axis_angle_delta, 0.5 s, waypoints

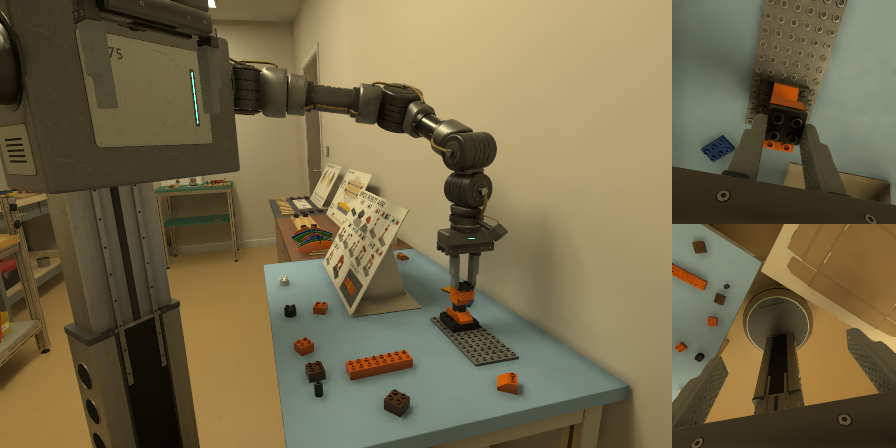R 362 -133 487, 0 0 -100, 0 -100 0, 110. L 562 401 119, 0 0 -100, -71 -70 0, 31. Camera 739 -378 439, -53 81 -23, 84 54 -3

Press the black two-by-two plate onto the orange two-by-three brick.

right position: 0.1 0.1 0.0; rotation: -0.38 0.76 0.53 0.1
left position: 0.1 0.1 0.1; rotation: -0.02 1.00 0.04 0.7; gripper: 2.0
